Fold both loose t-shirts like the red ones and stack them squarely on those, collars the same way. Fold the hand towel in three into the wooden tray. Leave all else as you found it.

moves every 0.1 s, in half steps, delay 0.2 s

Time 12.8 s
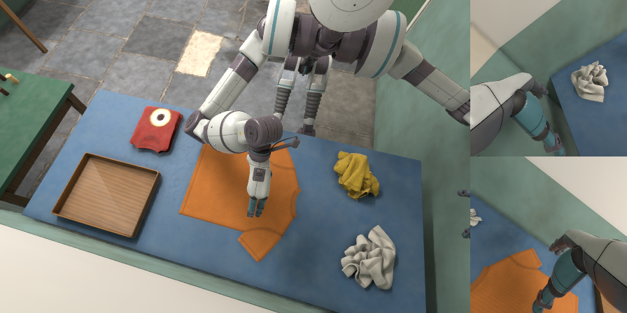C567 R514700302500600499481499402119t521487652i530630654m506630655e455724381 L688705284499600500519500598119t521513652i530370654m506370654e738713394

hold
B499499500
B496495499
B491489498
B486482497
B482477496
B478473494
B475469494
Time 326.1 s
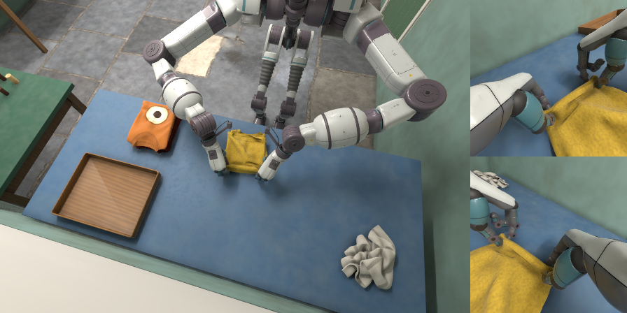C567 R483756347525596508504507400001t522542654i524574656m509555593e405707467 L520756340479596516540494591000t522454651i526430653m509445580e653673375

Rt502522492i504478491m500500496 Li502519493
Rt502522492i504477491m500500496 Lt502480493
Rt502522492m500500496
Rm500500496 Lt502479493
Rm500500496 Li503519492
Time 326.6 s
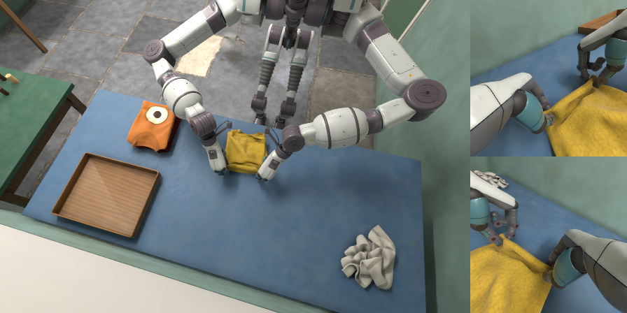C567 R483756347526596507504507400000t522546652i524570654m509554587e405707467 L520756340479596516540494591000t522455652i525431653m509445579e653673375

Rm500500496
Rt502522492m500500496 Li504520492
Rm500500496 Lt502479492
Rm500501497
Ri504477490
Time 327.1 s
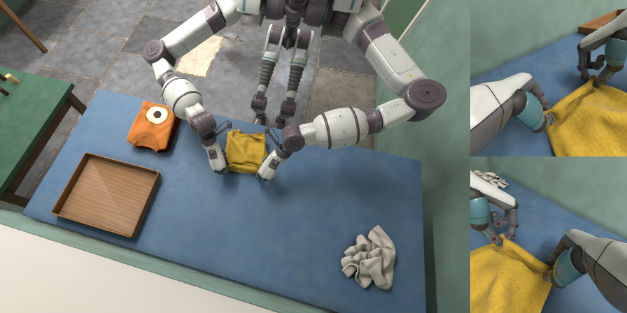C567 R483756347526596507504507400000t522546652i524570655m509554581e405707467 L520756340479596516540494591000t522455652i525431654m509445579e653673375

Rm500501499
R500496502 L500494502
R500478504 L500476504498500500500e502482500
R500460506498500500500e492480504 L500458506e508472500
R500446506496500500500 L500446506496500500500e512472504
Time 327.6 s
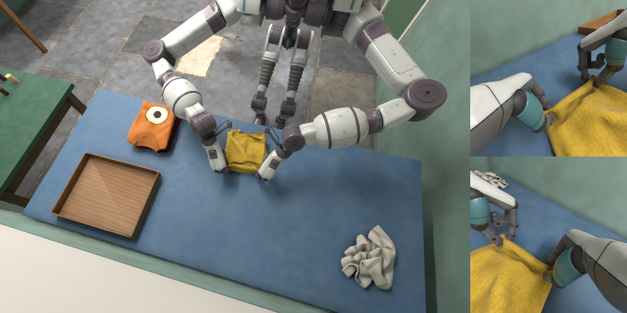C567 R483754348526596508504507400000t522546652i524570654m509555579e404707467 L520754340479596516540494591000t523455652i527431654m509445579e654671375

R502440506494500502500 L500440506496500502500e508472504
R504444508496500502500 L502444508496500502500e508470504
R504442508496500500500 L504442508496500500500
R502436508494500500500 L502436510494502500500
R504438514494500502500 L504436514492502502500
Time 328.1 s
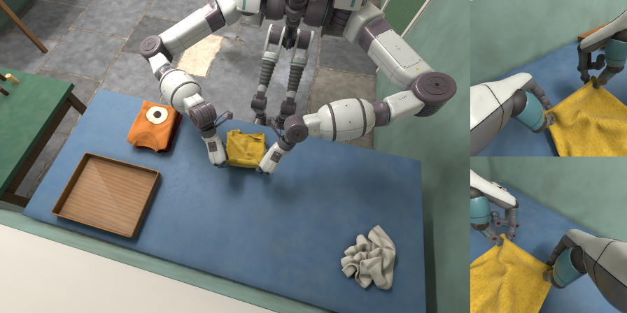C567 R483740349525597503504503400000t522546652i524570654m509555579e402701468 L521740342478597512540498592000t522454652i527431654m509445579e656664376

R505434516492500502500 L505436516492502502500e518470511
R507432516492500502500 L506432514492500502500e514464508
R506432514492502502500e490476506 L504428512492500502500e512462508
R504440512494502502500e492482500 L506438512494500500500e514472508
R504422502490500502500e494472500 L502426502492502502500e514464508
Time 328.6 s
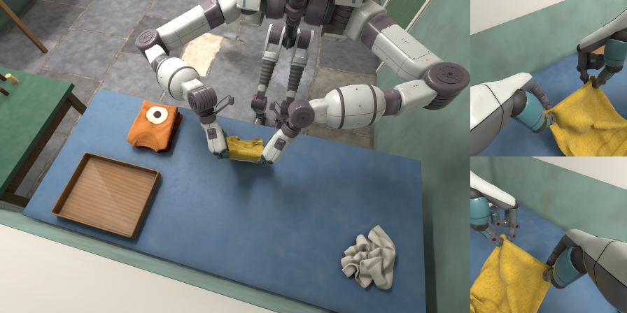C567 R484725353523597497503496400000t522546652i525570655m509555579e400696470 L522723346477597505541505591000t522454652i527431654m509445579e660657378

R506430500492500502500e498476494 L504430498492502502500e512468512
R506426494490500502500 L504426492490502502500e514470510
R506426488490502502500 L506424486488502502500e514468512
R507424484488502502500 L507428482488502502500e514470512
R507432482490502504500 L507430478490502504500e510474512
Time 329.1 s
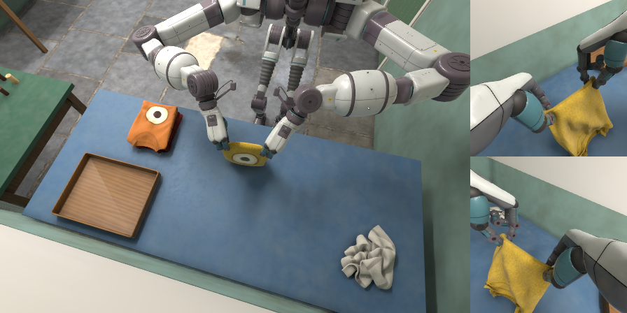C567 R485705352522597488502487401000t522546652i525570655m509555579e399689468 L523704344475597497542514590000t523454652i527431654m509445579e663648381

R505428478488502504500 L505428474490502504500e514472512
R507436478488502504500 L507438474490502502500
R509442476488502502500 L507444472488502502500
R509450472490502502500 L507452466490502504500
R509458464492502502500 L509458460490502504500
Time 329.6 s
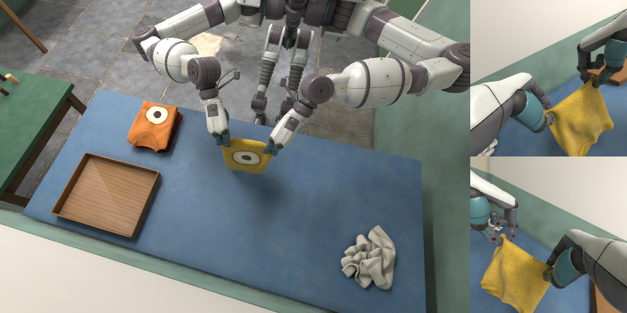C567 R487688346519596478501477403000t522547652i525570655m509555579e401685462 L525687338473596488543523587000t523454652i527430654m509445579e666642384

R511462456492502502500 L512462454492502502500
R512464450492500502500 L512466448492500502500e506488506
R512466446490500504500 L510468444492502504500
R510470444490502504500e523486459 L510470444492502504500
R512472446492502502500 L512472444492502502500
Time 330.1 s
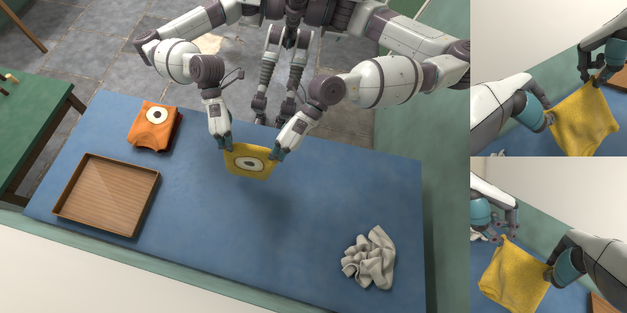C567 R490678335517594471501471404000t521547652i525570655m509555579e406682452 L527678326471594482544530585000t523454652i527430654m509445579e667640385

R512472448492502502500 L512474446492500502500
R510474452492502502500 L510474450494500502500
R509474456492502502500 L509476456494500502500
R505480466 L507480466494502502500e496494500
R503490484
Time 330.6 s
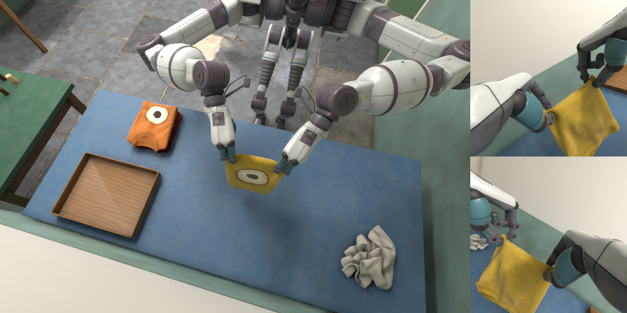C567 R492671322515593466500465406000t521547652i525570655m509555579e412679442 L530671312470592477544535583000t523454652i527430654m509445579e667641385

L500496496
R500500502
R500498500498500500500
hold
R500500500
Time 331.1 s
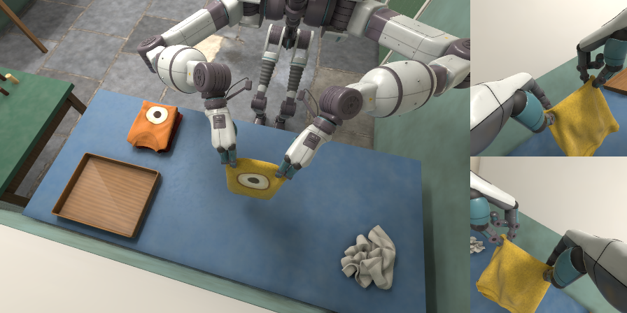C567 R493669320515592464500464407000t521547652i525570655m509555579e414679441 L530669310469592476544537582000t523454652i527430654m509445579e667640385

hold
hold
hold
hold
hold
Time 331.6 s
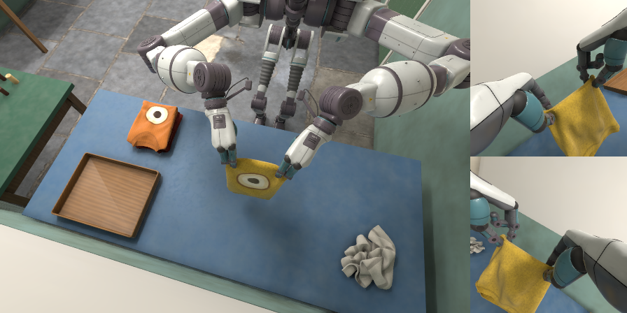C567 R493669320515592464500464407000t521547652i525570655m509555579e413679441 L530669310469592476544537582000t523454652i527430654m509445579e667640385

hold
hold
hold
hold
hold
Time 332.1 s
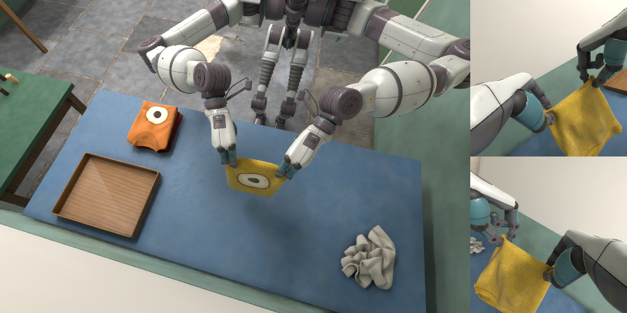C567 R493669320515592464500464407000t521547652i525570655m509555579e413679441 L530669310469592476544537582000t523454652i527430654m509445579e667640385

hold
hold
hold
hold
hold
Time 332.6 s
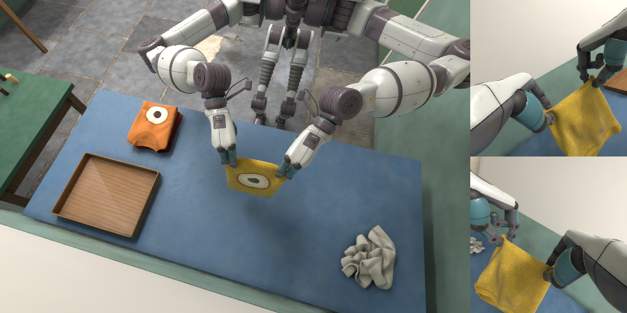C567 R493669320515592464500464407000t521547652i525570655m509555579e413679441 L530669310469592476544537582000t523454652i527430654m509445579e667640385

hold
hold
hold
hold
B500498500
B500496500
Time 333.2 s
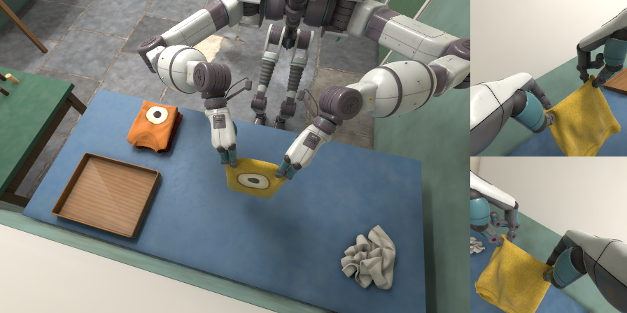C567 R493669320515592464500464407000t521547652i525570655m509555579e413679441 L530669310469592476544537582000t523454652i527430654m509445579e667640385

B499493501
B499490501
B498487501
B498485501
B498483501
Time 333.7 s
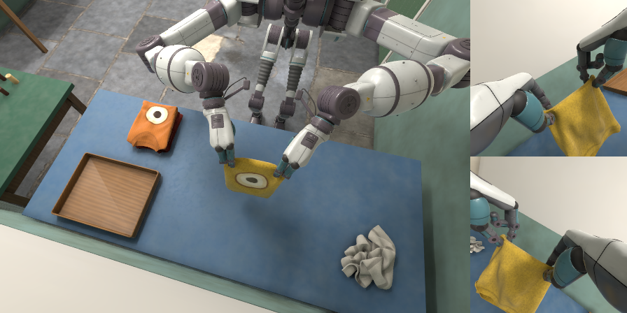C567 R490669321515592464500464407000t521547652i525570655m509555579e410679442 L527669311469592476544537582000t523454652i527430654m509445579e664640387

B498481501
L500500500 B498478501
B498476502
B497474502
B497472502
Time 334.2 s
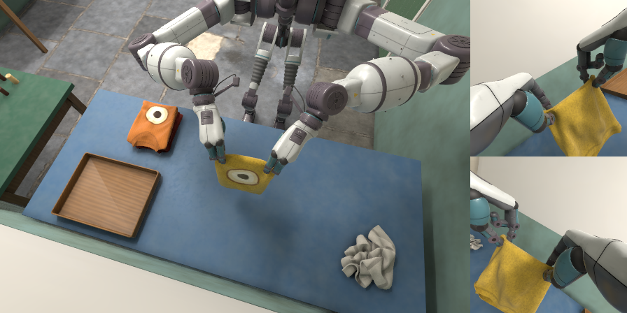C567 R482669324515592464500464407000t521547652i525570655m509555579e401679445 L519669315469592475544537582000t523454652i527430654m509445579e655640391

B497470502
B497468502
B496466502
B496464502
B496463502
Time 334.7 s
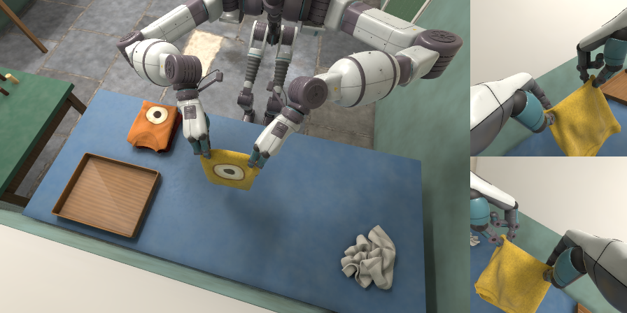C567 R469669328515592464501464407000t521547652i525570655m509555579e387679449 L507669319469592475543537582000t523454652i527430654m509445579e641640397

B496462503
B496461503
B496460503
B495459502
B495458503
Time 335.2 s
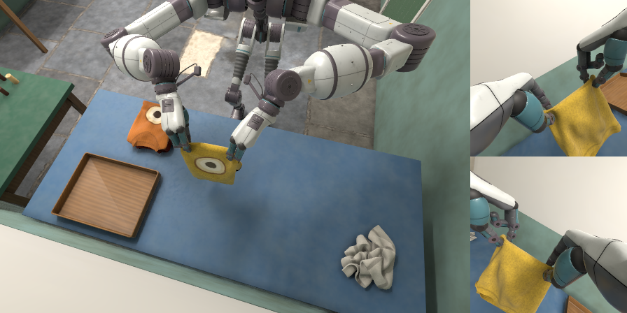C567 R453669334516592464502464407000t521547652i525570655m509555579e369679454 L490669326469592475542537583000t523454652i527430654m509445579e624640404

B495457503
B496457503
B496457502
B496457503
B495457503
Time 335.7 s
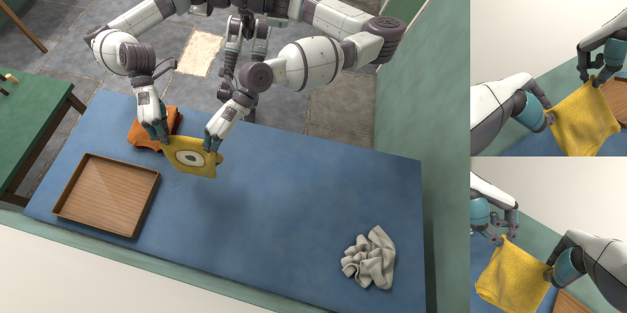C567 R434669341516592465503464407000t521547652i525570655m509555579e349679460 L472669333470592474542537583000t523454652i527430654m509445579e605640413

B495457503
B495458503
B496458503
B496459503
B496460502
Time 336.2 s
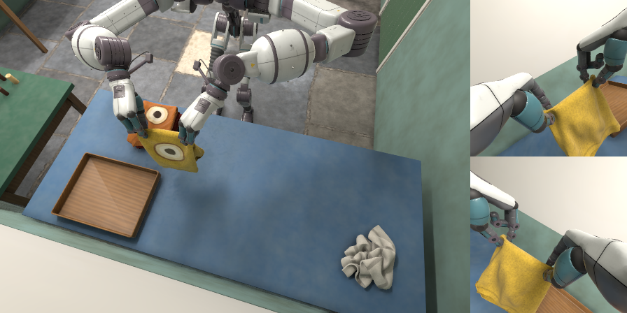C567 R416669348517592465504464407000t521547652i525570655m509555579e330679466 L453669340470592474541537584000t523454652i527430654m509445579e585640421

B496461502
B496462502
B496463503
Li502521491 B496465503
B496467502
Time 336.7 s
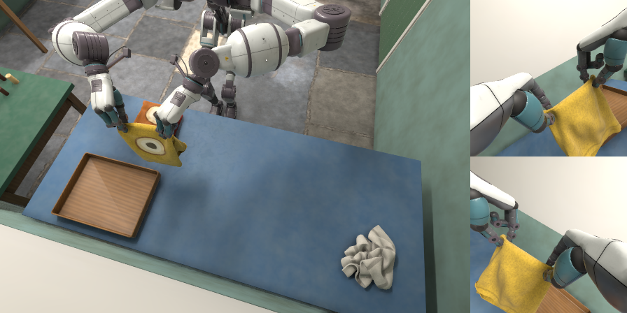C567 R398669353517592465504464407000t521547652i525570655m509555579e311679471 L436669346470592474540537584000t523454652i527430654m509445579e568640428

Li501521491 B496469502
R502500500 B497470502
B497472502
B497474502
B497477501
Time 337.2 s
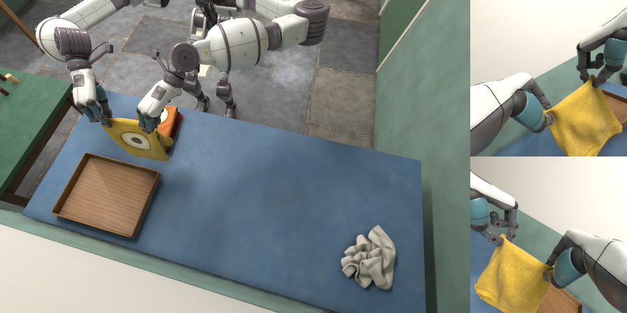C567 R384669358517592465505464407000t521547652i525570655m509555579e297679474 L422669351470592474539537584000t521454652i524430654m509445579e553640434

B498479501
B498481501
B499483502
B499486501
B499489501
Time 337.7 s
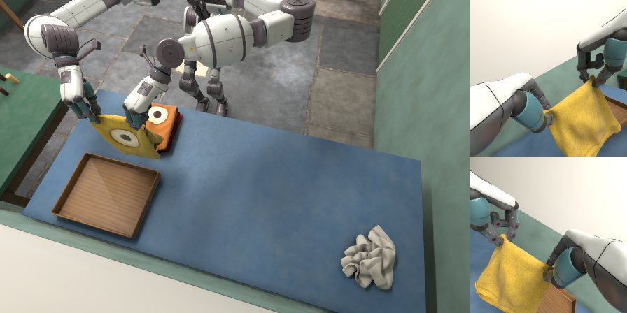C567 R375669361517592465506464407000t521547652i525570655m509555579e287679477 L412669354470592474539537584000t521454652i524430654m509445579e544640437

B499491500
B499493500
hold
hold
hold
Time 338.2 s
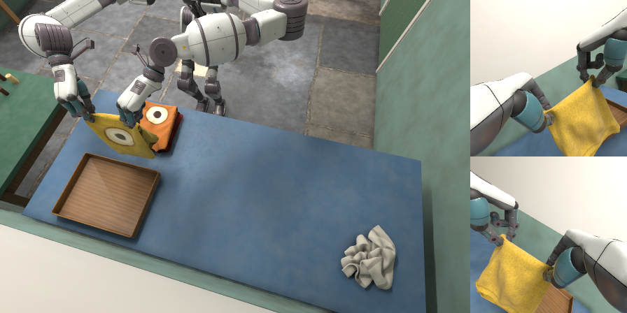C567 R370669362517592465506464407000t521547652i525570655m509555579e283679478 L408669355470592474539537585000t521454652i524430654m509445579e540640439

hold
hold
hold
hold
hold
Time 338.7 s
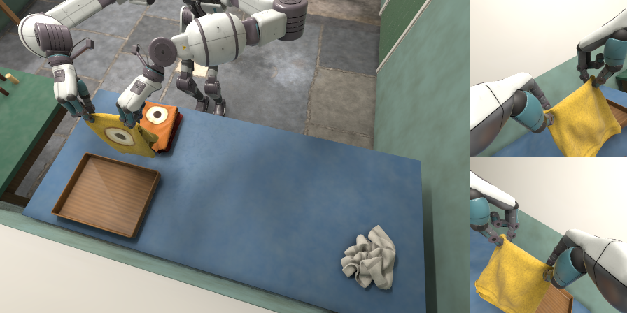C567 R370670362517592465506464407000t521547652i525570655m509555579e283679478 L408669355470592474539537585000t521454652i524430654m509445579e540640439

hold
hold
hold
hold
hold
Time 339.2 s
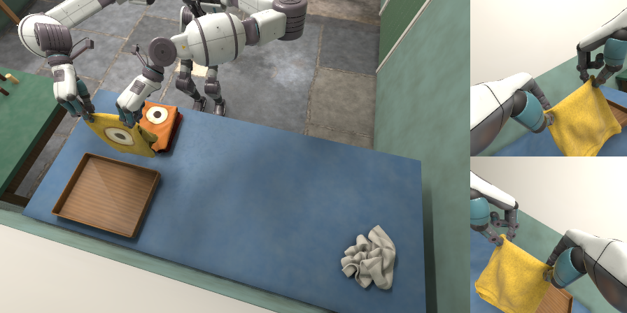C567 R370670362517592465506464407000t522547652i525570655m509555579e283679478 L408669355470592474539537585000t521454652i524430654m509445579e540640439

hold
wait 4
R496510496506500498500 L496510494506500498500
R490520490514500496500 L490520490514500498500
R487530484518500497500 L486530486518500497500
R485532483518500497500 L487532484518500497500
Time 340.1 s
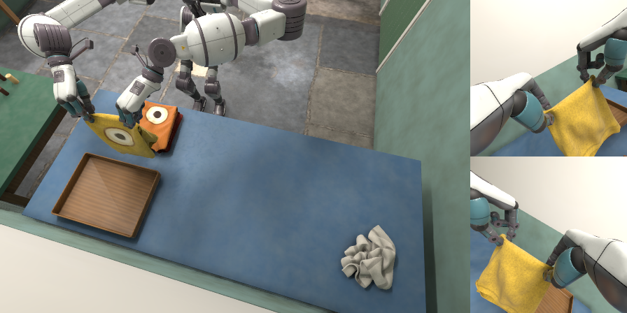C567 R370671362518593469505468405000t522547652i525570655m509555579e284679477 L407671355471593478539533586000t521454652i524430654m509445579e538640438

R486534488514500498500 L486532488514500496500
R486532492508500498500 L488532492508500498500
R488536494504500500500 L488536494504500498500e484508489
R486538494504500500500 L488540494504500500500e488508492
R490542494 L490540494
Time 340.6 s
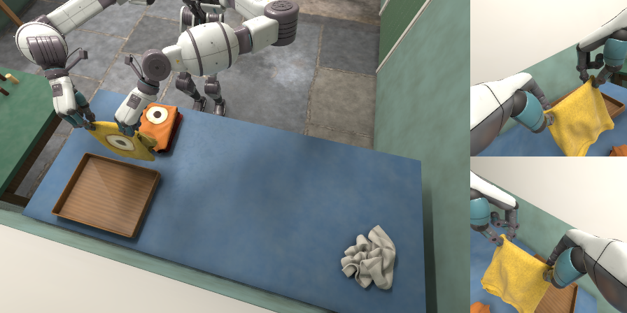C567 R366680359520596479505478403000t522547652i525570655m509555579e285682476 L404680352473596488540522589000t521454652i524430654m509445579e533642434

R494542498502500498500 L494542496502500500500
R500544508e492514512 L500542506
R501536516500500500500 L501538516
R505524528496500502500 L507526530496500502500
R509514540492500502500 L509514540492500502500
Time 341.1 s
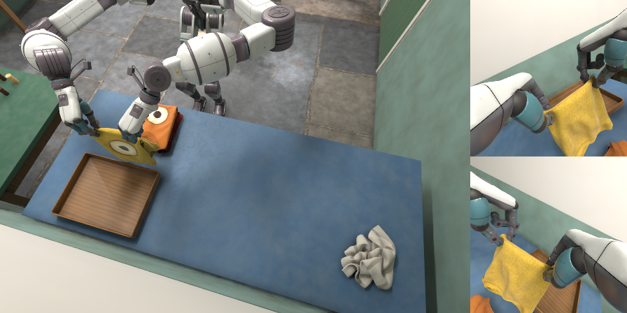C567 R365691359520596481505480402000t522547652i525570655m509555579e283686479 L403691352473596489540521589000t521454652i524430654m509445579e532646433

R510508548490500502500 L510508548490500502500e531504517
R510504552488500502500 L510506552490500502500e533502519
R510508552490500502500 L510506552490500502500e535508519
R510510550490500502500 L510510550490500502500e531512517
R510512546490500502500 L510512546490500502500t503479493
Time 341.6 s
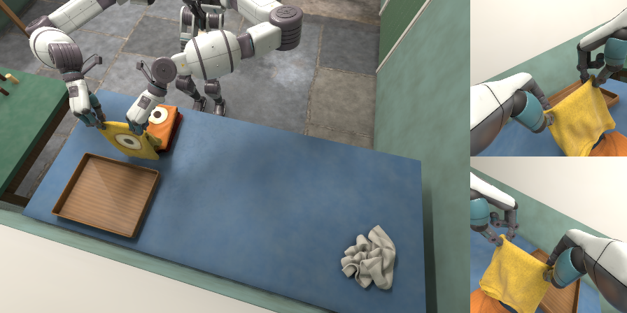C567 R367693371519594472505471404000t522547652i525570655m509555579e278689487 L405693364472594481539529587000t521454652i524430654m509445579e540648437

R510516546490498502500 L508516546490502502500
R511514544490498502500 L508514546490502502500
R511516544490500502500 L508514546490500502500t503479492
R509516542490500502500 L509516544488500502500i504522491e522518513
R509518542490500502500e485514532 L509518542488500502500e520518513
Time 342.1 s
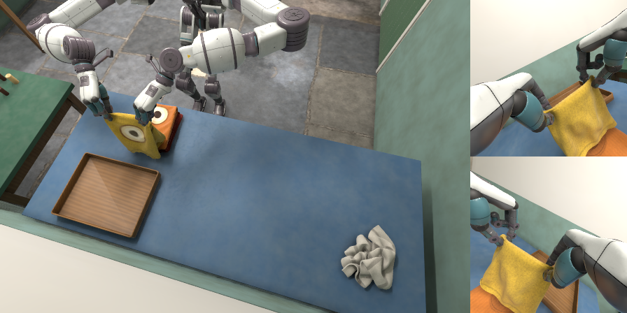C567 R370696382517591463506462408000t522547652i525570655m509555579e273693496 L408696375470591472539538584000t521453652i524430654m509445579e547654440

R509518538488500504500e485512532 L509520540490500502500e520522511
R509520538488500504500 L509520538490500502500
R509524536490498502500 L507524536490502502500
R507522534492500502500 L507522534490500502500
R507522532492500502500 L505520532490500502500e510520506
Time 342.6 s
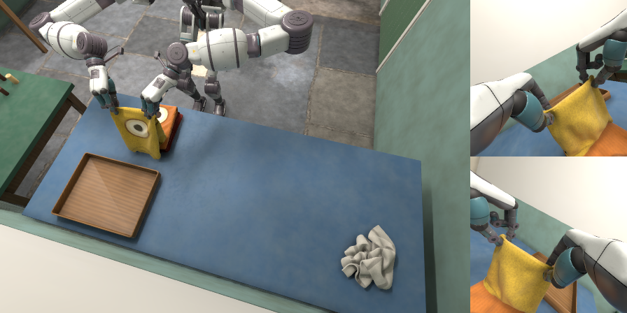C567 R372701392515588454507453412000t521547652i525570655m509555579e269698504 L410701385469587463538547580000t521453652i524430654m509445579e552660443

R507522532490500502500e491516526 L505520532492500502500e510518508
R505520530490500502500 L505520530492500502500e510520506
R505514526492500502500 L505516528492500502500e510516506
R505512516 L503514518e508516504
Le504508502
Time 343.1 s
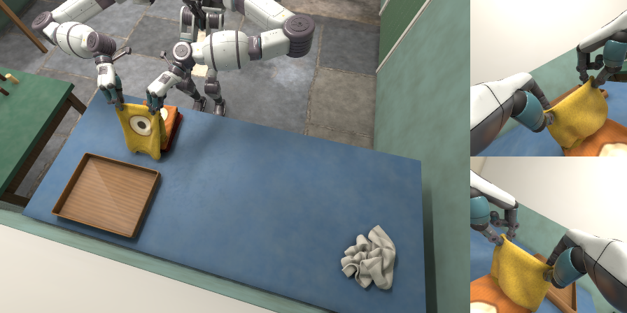C567 R373706399514584448507446416000t521547652i525570655m509555579e268702510 L411706393467584456537554576000t521453652i524429654m509445579e554665445

hold
L500502500
hold
hold
L502498500
R502498500
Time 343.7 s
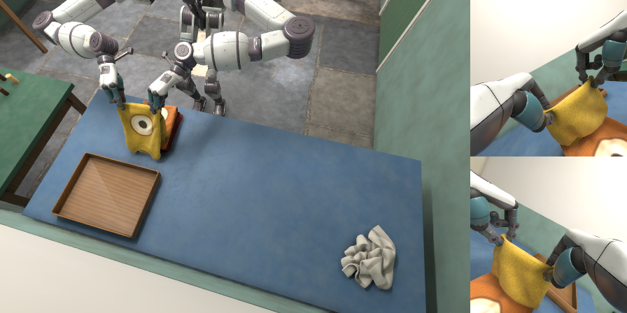C567 R374707400514584447507446416000t521547652i525570655m509555579e268702511 L411707393467583456537554575000t521453652i524429654m509445579e555666445

hold
hold
hold
R502508510494500502500 L502508510496500502500
R503516520490500502500 L505516520492500502500
R505524528488500502500 L507522528488500502500
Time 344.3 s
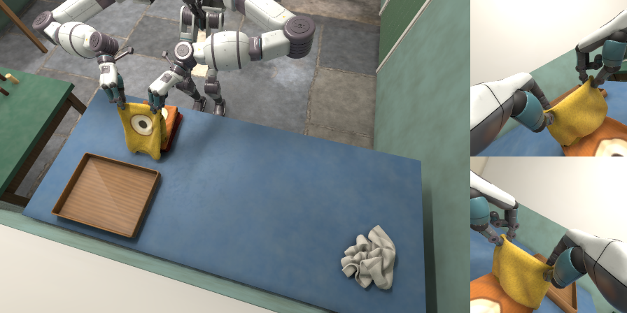C567 R374707400514583446507445417000t521547652i525570655m509555579e268702511 L412707393467583455537555575000t521453652i524429654m509445579e555666445

R507522528488500502500 L505522530486500502500e508526504
R507526530488500502500 L505526530486500504500e504528504
R507528530486500504500 L505528530488500504500
R507528532486500504500 L507528532488500502500
R509530534486500504500 L507530534486500502500
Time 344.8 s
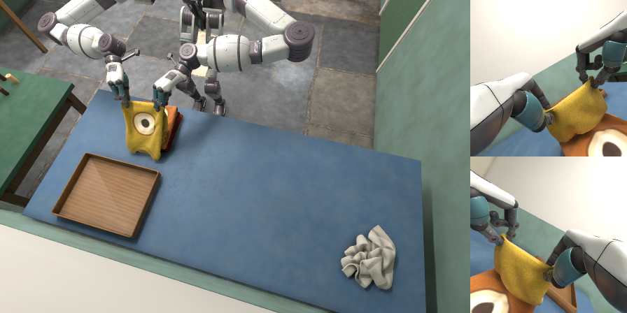C567 R375713407512577438508437423000t521547652i525570655m509555579e267709518 L413713401465577446535564568000t521453652i524429654m509445579e557674447

R507532534486500504500 L507530534484502503500
R507534532484500503500 L507532532484500503500
R507534532484500503500e501526540 L507532532484500503500e502540506
R509534532484498501500 L505534534484500503500e500538506
R507534530482498501500 L505534532484500503500
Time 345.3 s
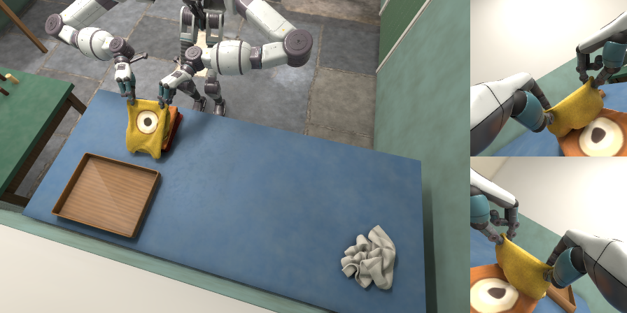C567 R377720415510569428510427432000t521547652i525570655m509555579e267717527 L415720409464568437534573559000t521452652i524429654m509445579e558684449

R507538532482500503500 L507536534484500503500
R507536532484500503500 L507534534482500503500
R507534532484500503500 L507534532484500503500
R507534530484500503500 L505534528484500503500e498538508
R507534528484500503500 L505534526484500501500e496532506
